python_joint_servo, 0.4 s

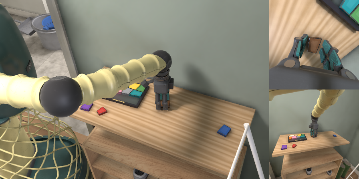R joints 110 27 57 95 -73 -66 -116, 785 -77 25, 0 0 -100, 10 100 0, 50. Torso joints 629. Base. Camera 840 -1040 1076, -12 70 -71, 99 8 -10
arm.servo_j([1.922, 0.480, 0.989, 1.655, -1.269, -1.153, -2.023])
arm.gripper.move(0.050)
torso.move(0.629)
base.move(0.000, 0.000, 0.000)

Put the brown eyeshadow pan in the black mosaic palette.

arm.servo_j([1.922, 0.481, 0.989, 1.655, -1.268, -1.152, -2.024])
arm.gripper.move(0.040)
